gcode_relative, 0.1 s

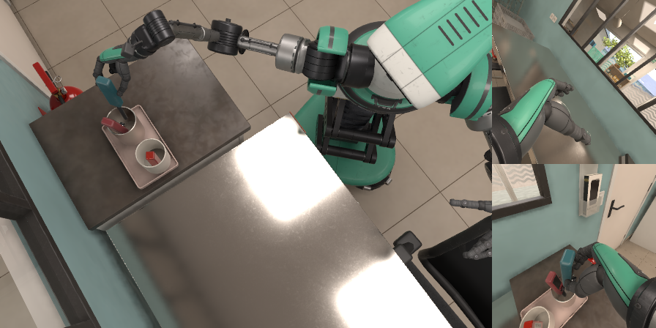R 326 -744 248, 60 -13 -79, -21 -98 1, 29, tips 16 25 124, 23 70 125, 6 68 125, -10 43 56, -22 42 51. L 522 144 281, 35 -92 -18, -93 -36 2, 96, tips 15 12 123, 21 -106 124, 4 -106 125, -13 -107 122, -28 -104 102. Camera 705 -310 1194, -25 -6 -97, -19 98 -1

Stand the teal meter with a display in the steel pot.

T1 G91 G1 X1.5 Y-0.5 Z-14.4 A0.0 B0.0 C0.0 S14.5
T2 G91 G1 X0.0 Y0.1 Z0.0
